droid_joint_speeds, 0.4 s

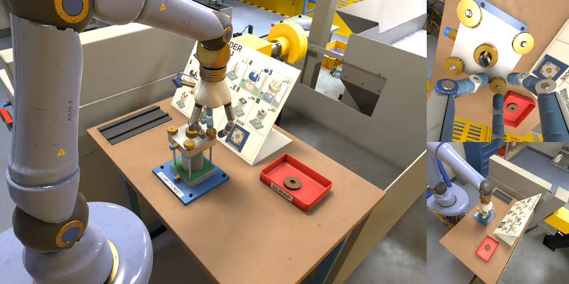R joints -5 11 -2 107 1 62 12, 464 22 166, 0 0 -100, 99 -17 0, 34, tips 0 -25 147, 21 12 146, -21 13 146. Torso joints 503. Base. Camera 1 -407 646, 57 52 -64, 69 -72 3

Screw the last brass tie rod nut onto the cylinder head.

[0.17, 0.00, 0.19, 0.00, -0.05, 0.00, -1.72, 0.75, 0.000, 0.000, 0.000, 0.000, 0.000, 0.000, 0.000, 0.000, 0.000, 0.000, 0.000, 0.000, 0.000]
